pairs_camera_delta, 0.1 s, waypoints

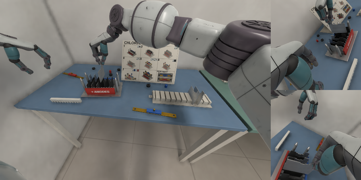R -209 -173 553, -12 77 63, -97 -24 10, 0, tips 21 52 152, 25 67 154, 9 56 78. L -506 -116 470, 0 76 65, -60 52 -61, 50, tips 22 -23 153, 30 -93 154, 6 -93 154. Camera 423, 0 -76 -65

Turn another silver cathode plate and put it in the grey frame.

R: position x=+0 y=+10 z=+10 rotation rx=+0.0 ry=-0.2 rz=+1.1 thumb thumb_x=+8 thumb_y=+30 thumb_z=-14 index index_x=+6 index_y=-29 index_z=-15 middle middle_x=+0 middle_y=+0 middle_z=+0 | L: position x=+0 y=+0 z=+0 rotation rx=+0.0 ry=-0.8 rz=-0.2 grip=+1 thumb thumb_x=+0 thumb_y=+0 thumb_z=+0 index index_x=+0 index_y=+1 index_z=+0 middle middle_x=+0 middle_y=+0 middle_z=+0
